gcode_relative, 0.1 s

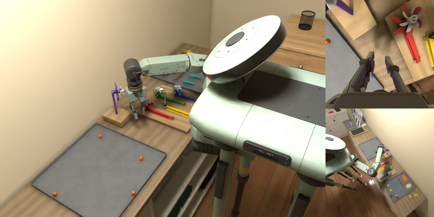R 621 -79 101, 0 -1 -100, -50 -87 1, 28. Base. Camera -98 742 1041, 44 -62 -65, -84 -54 -5

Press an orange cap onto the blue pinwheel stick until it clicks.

G91 G1 X10.7 Y19.0 Z-3.8
